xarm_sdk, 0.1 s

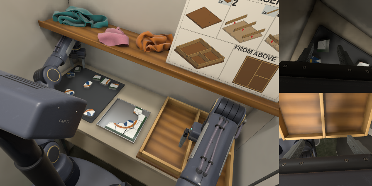R 279 -361 173, 0 0 -100, 0 -100 0, 110. L 596 434 41, 0 0 -100, 41 -91 0, 61. Base. Camera -87 -225 717, 68 21 -70, 41 -91 12
right.set_servo_cartesian([278.7, -361.3, 173.0, -180.0, 0.1, -0.1])
right.set_gripper_position(850)
left.set_servo_cartesian([595.9, 434.4, 40.8, 179.9, 0.2, 24.3])
left.set_gripper_position(468)
base.move(0.0, 0.0, 0.0)

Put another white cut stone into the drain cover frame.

right.set_servo_cartesian([278.8, -361.2, 173.0, -180.0, 0.0, -0.1])
left.set_servo_cartesian([595.4, 433.7, 37.5, 179.9, 0.1, 24.3])
left.set_gripper_position(472)
